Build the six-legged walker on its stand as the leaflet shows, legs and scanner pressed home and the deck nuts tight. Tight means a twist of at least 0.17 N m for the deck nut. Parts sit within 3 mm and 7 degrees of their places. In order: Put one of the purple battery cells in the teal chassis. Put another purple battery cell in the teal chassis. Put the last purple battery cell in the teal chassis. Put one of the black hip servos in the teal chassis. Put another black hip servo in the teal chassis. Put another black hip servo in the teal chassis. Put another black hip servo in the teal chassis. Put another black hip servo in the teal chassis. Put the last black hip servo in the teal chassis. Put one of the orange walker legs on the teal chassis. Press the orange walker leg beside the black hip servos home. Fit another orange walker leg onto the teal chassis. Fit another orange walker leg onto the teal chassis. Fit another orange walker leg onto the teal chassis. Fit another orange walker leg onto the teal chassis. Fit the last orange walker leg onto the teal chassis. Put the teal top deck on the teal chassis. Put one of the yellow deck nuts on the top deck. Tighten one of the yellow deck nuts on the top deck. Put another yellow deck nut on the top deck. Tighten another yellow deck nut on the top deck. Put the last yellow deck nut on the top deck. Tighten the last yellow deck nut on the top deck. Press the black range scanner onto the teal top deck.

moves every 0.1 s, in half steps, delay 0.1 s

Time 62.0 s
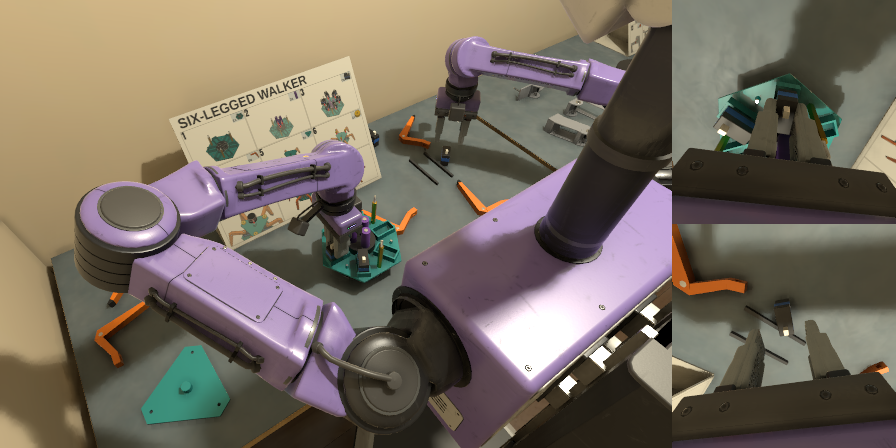C550 R566664456500600500598500479046e642611420 L496663371500600500445500584019e444579313

L500514500
R500500500 L500518500
L499500502
hold
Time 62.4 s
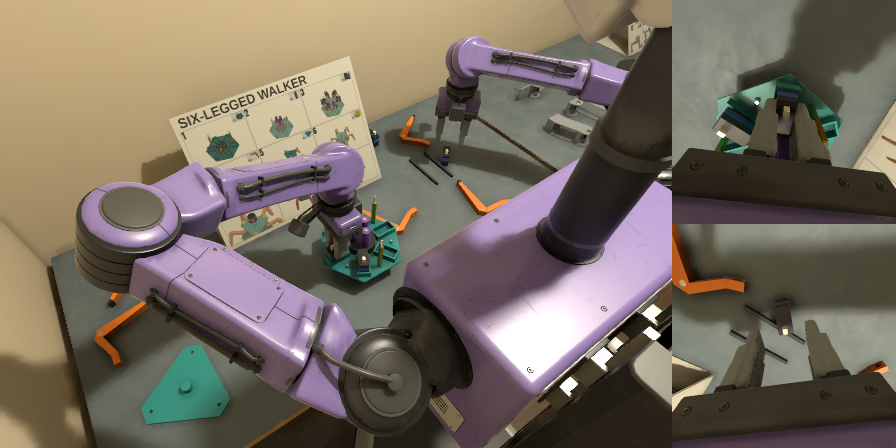C550 R566664456500600501598500479046e642611420 L496664371500600500445500584019e444579313

hold
L500500500
hold
hold
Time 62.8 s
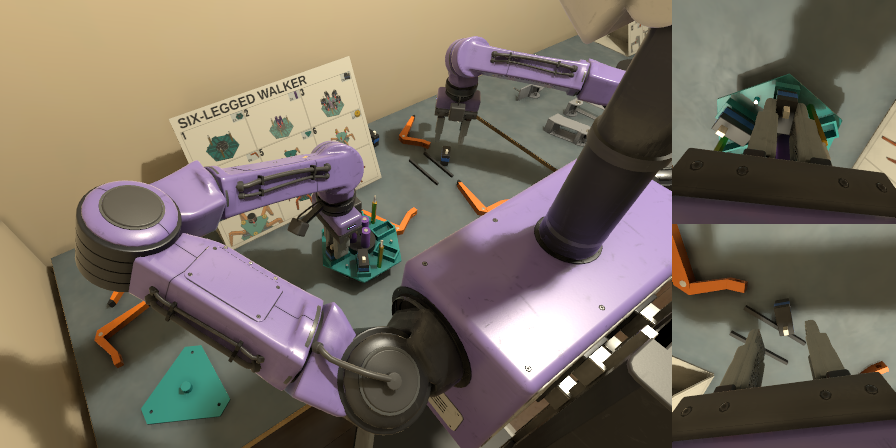C550 R566664456500600500598500479046e642611420 L496664371500600500445500584019e444579313

R500530500 L501500498501502498510
R502560501 L501496498501502498505
R503576499 L500468500500500500500
R500566500500500500463 L499436502
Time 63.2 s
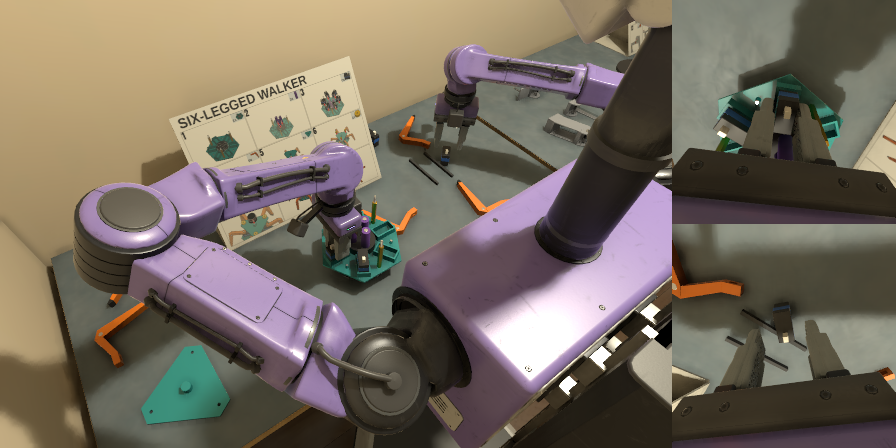C550 R566670456501600500598499479046e642612420 L496663371501600500446500584024e444579312

R500542500 L499408502e509460474
L500404500e508462471
L500430500
hold
